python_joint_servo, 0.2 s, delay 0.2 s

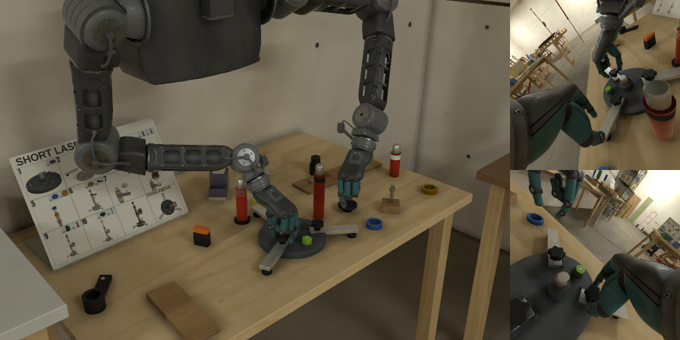R joints -22 4 -60 98 -46 -60 55, 196 103 54, 0 1 -100, 97 25 0, 21, tips 14 22 124, 15 71 126, 7 45 69, -10 42 61. L joints 28 86 -90 119 98 -11 -65, 235 301 104, 0 0 -100, -36 93 0, 18, tips 16 -24 124, 15 -70 126, 7 -43 74, -10 -40 66. Torso joints 449. Base. Camera 1099 -698 805, -71 56 -42, 63 78 -2
right.servo_j([-0.383, 0.065, -1.039, 1.718, -0.812, -1.041, 0.960])
right.gripper.move(0.021)
right.move_thumb(0.014, 0.022, 0.124)
right.move_index(0.015, 0.071, 0.126)
right.move_middle(0.007, 0.045, 0.069)
right.move_ring(-0.010, 0.042, 0.061)
left.servo_j([0.487, 1.496, -1.571, 2.074, 1.719, -0.184, -1.143])
left.gripper.move(0.018)
left.move_thumb(0.016, -0.024, 0.124)
left.move_index(0.015, -0.070, 0.126)
left.move_middle(0.007, -0.043, 0.074)
left.move_ring(-0.010, -0.040, 0.066)
torso.move(0.449)
base.move(0.000, 0.000, 0.000)

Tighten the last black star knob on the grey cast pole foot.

right.servo_j([-0.383, 0.065, -1.039, 1.718, -0.811, -1.041, 0.960])
right.gripper.move(0.007)
right.move_thumb(-0.003, 0.032, 0.124)
right.move_index(0.033, 0.061, 0.125)
right.move_middle(0.007, 0.045, 0.068)
right.move_ring(-0.010, 0.042, 0.060)
left.move_middle(0.007, -0.043, 0.073)
left.move_ring(-0.010, -0.041, 0.065)
